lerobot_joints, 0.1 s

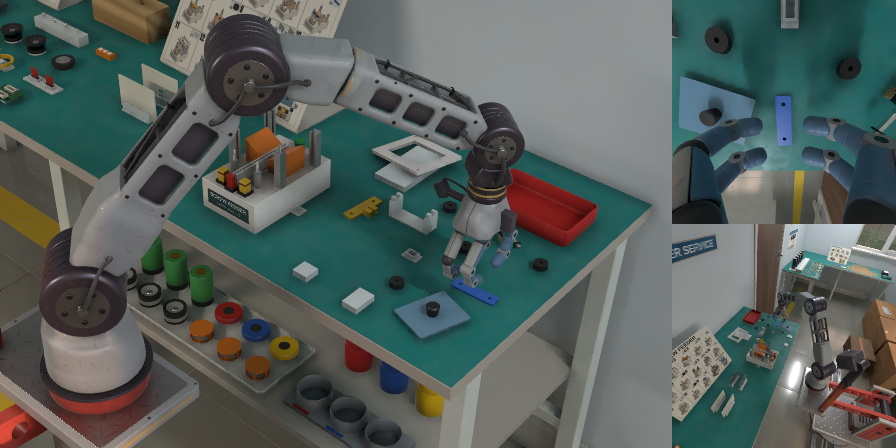R joints 41 30 87 0 63 -43, 769 -398 44, 1 0 -100, 100 2 1, 37, tips 18 -27 130, 18 26 131, -18 26 131, -18 -27 131. Torso joints 156. Base. Camera -389 -1053 1100, 62 51 -59, 64 -76 2
{"j1.pos": 41.5, "j2.pos": 30.4, "j3.pos": 86.8, "j4.pos": 0.3, "j5.pos": 62.5, "j6.pos": -42.5, "grip.pos": 29, "thumb_x.pos": 18.4, "thumb_y.pos": -26.6, "thumb_z.pos": 130.5, "index_x.pos": 18.4, "index_y.pos": 26.4, "index_z.pos": 130.7, "middle_x.pos": -18.4, "middle_y.pos": 25.9, "middle_z.pos": 130.8, "ring_x.pos": -18.4, "ring_y.pos": -26.7, "ring_z.pos": 130.8, "t1.pos": 155.5, "forward.pos": 0.0, "left.pos": 0.0, "turn_left.pos": 0.0}

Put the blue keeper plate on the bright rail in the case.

{"j1.pos": 41.6, "j2.pos": 31.1, "j3.pos": 86.2, "j4.pos": 0.2, "j5.pos": 62.6, "j6.pos": -42.9, "grip.pos": 29, "thumb_x.pos": 18.4, "thumb_y.pos": -26.3, "thumb_z.pos": 130.4, "index_x.pos": 18.4, "index_y.pos": 25.9, "index_z.pos": 130.7, "middle_x.pos": -18.4, "middle_y.pos": 25.8, "middle_z.pos": 130.9, "ring_x.pos": -18.4, "ring_y.pos": -25.6, "ring_z.pos": 130.8, "t1.pos": 155.5, "forward.pos": 0.0, "left.pos": -0.1, "turn_left.pos": 0.0}
